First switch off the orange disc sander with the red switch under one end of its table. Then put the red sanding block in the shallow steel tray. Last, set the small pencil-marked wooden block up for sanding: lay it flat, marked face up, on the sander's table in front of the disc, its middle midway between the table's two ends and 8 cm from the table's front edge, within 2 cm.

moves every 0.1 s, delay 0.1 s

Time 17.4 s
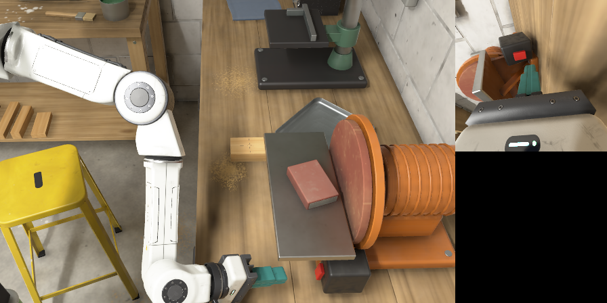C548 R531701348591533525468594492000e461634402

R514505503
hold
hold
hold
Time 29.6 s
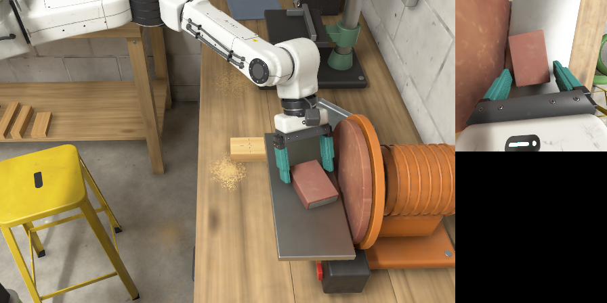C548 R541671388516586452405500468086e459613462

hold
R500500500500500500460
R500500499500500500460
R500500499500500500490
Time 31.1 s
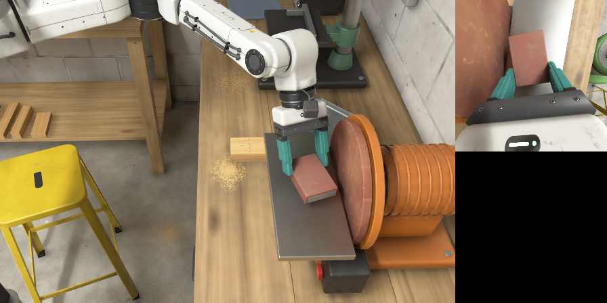C548 R538664390517586453406500467067e457608466

R492485545500491500500
R495492552500489500500
R496497555500489501500
R496497556500489501500
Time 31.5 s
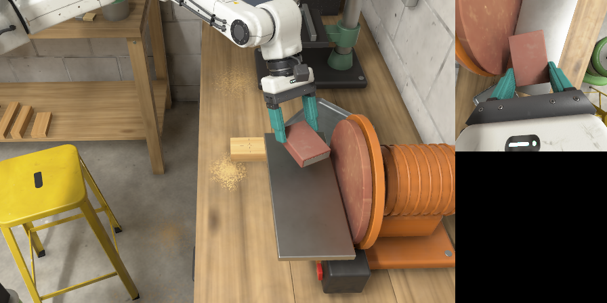C548 R536660412524586456412500453067e447604480

R497498555500489500500
R499501555500489500500
R504507554500488500500
R510514552500487500500
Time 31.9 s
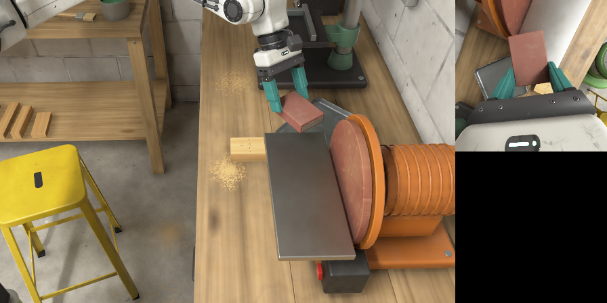C548 R536660435531586460421500439067e438604491

R517522546500486500500
R523529539500486500500
R528536530501487500500
R531539523501488500500
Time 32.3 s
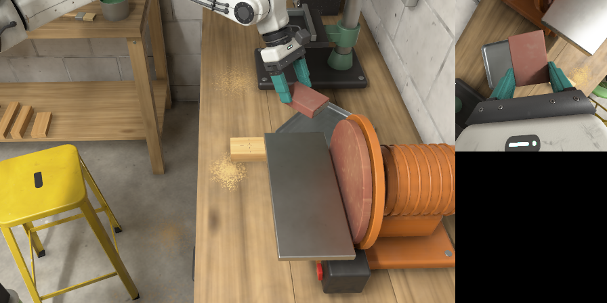C548 R545672452537587467435499424067e440611490

R532542517501488499500
R532542515501489499500
R529541513501491499500
R524539510500492499500
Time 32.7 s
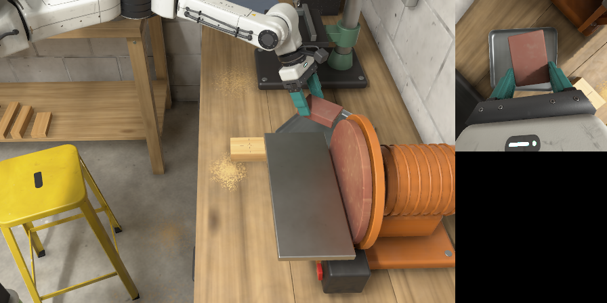C548 R559692460543587474448500414067e449623478

R516533506500494499500
R509525503
R504514501501499500500
hold
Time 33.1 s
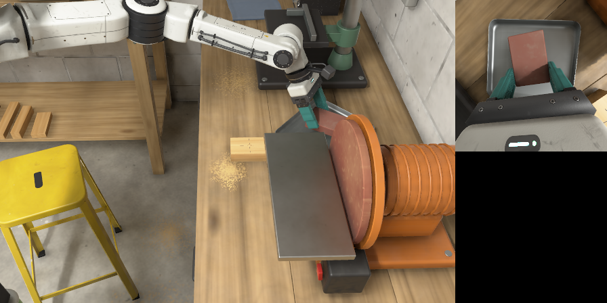C548 R563701462544586476452500412067e453630469

hold
hold
hold
R500508499
R500515499
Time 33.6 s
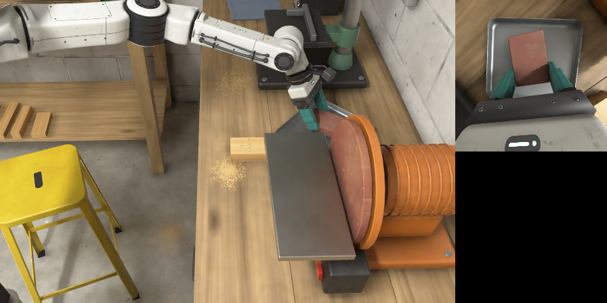C548 R563702462544587476452500412067e454631468

R500518498
R500515499500500500519
R500510500
R500503500
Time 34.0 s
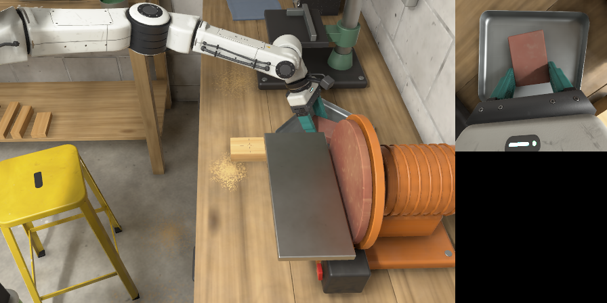C548 R563709461544587476452500412067e455634464

hold
hold
hold
hold
